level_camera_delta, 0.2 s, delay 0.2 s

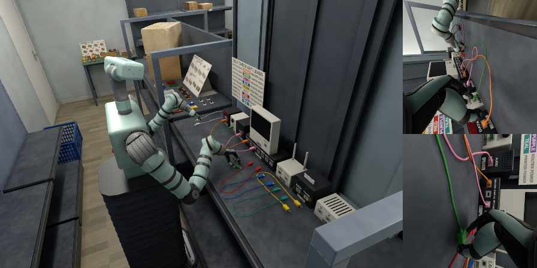R 136 864 1041, 46 76 -45, 70 0 71, 18, tips 13 18 104, 13 60 105, 5 36 63. L -70 766 1415, 56 72 40, -58 0 81, 14, tips 13 -21 104, 13 -58 105, 5 -37 62. Base. Camera 882, -4 53 85, 100 7 0

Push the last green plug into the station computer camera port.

R500508500501499500499t500501500i500499500m500500499 L500500501500500500501t500500500i499500500m500500500
